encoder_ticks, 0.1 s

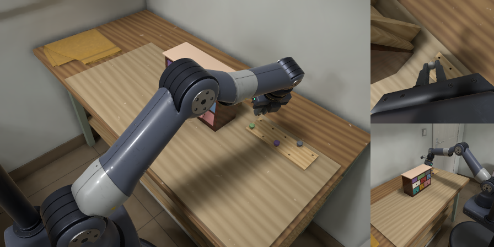R joints -3 58 43 19 72 -72, 703 106 87, 12 32 -94, 94 -34 0, 18. Torso joints 398. Base. Camera 116 -354 747, 37 59 -72, 85 -52 1
2012,2707,2540,2268,2864,1229,18,398,0,0,2048

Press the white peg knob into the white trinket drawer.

2006,2577,2701,2254,2823,1201,0,398,0,0,2048
